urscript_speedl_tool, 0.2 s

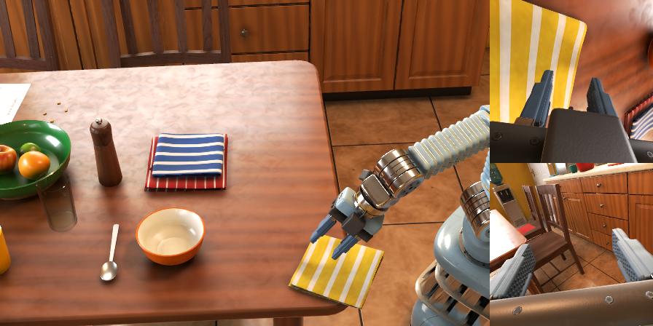R 686 995 1851, -83 7 55, 55 8 83, 94. L 120 1126 1081, -57 82 0, -77 -54 33, 44. Camera 1195, -3 64 77, 100 4 0

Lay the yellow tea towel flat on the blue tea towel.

speedl(in_tool([0.000, 0.000, 0.001, 0.00, 0.00, 0.00]), a=5) # right
rq_move(0) # right
speedl(in_tool([0.031, -0.168, -0.108, -0.65, 0.09, -0.18]), a=5) # left
rq_move(135) # left
